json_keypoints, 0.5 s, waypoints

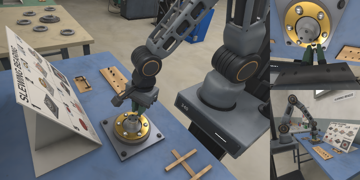R 390 -92 71, 0 -1 -100, 33 -94 1, 15. Base. Camera 652 214 482, -47 -61 -63, -83 55 8
{"arm": {"points": [389.9, -91.4, 190.5, 383.8, -75.9, 70.4, 395.3, -108.4, 70.6]}, "base": [0.0, 0.0, 0.000]}

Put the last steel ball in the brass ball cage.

{"arm": {"points": [391.1, -87.4, 172.4, 382.9, -63.7, 52.5, 399.5, -110.6, 52.4]}, "base": [-0.1, 0.0, 0.000]}
